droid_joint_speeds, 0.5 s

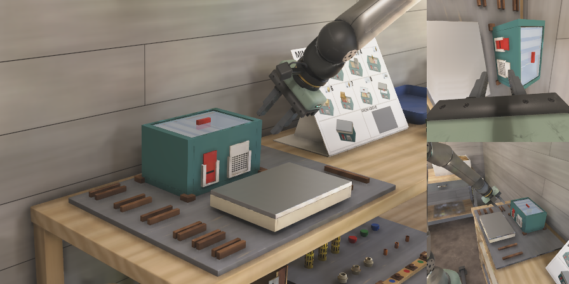R joints 3 17 -12 115 -50 27 -2, 546 -214 196, 36 -50 -79, 37 -70 61, 39. Torso joints 529. Base. Camera 1040 999 554, -28 -91 -30, -96 29 3

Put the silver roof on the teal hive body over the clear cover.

[-0.78, 0.07, -0.15, 0.57, -1.44, 0.65, 1.98, 0.60, 0.000, 0.000, 0.000, 0.000]
